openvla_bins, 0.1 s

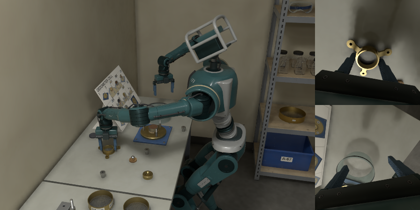R 40 -84 2070, 1 90 44, 92 -18 35, 110. L -263 229 1708, 2 90 44, 100 -2 0, 64. Base. Camera 989, -1 -89 -45

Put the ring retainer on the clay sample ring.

128 128 128 128 128 128 255 128 128 128 128 128 128 113 128 128 128
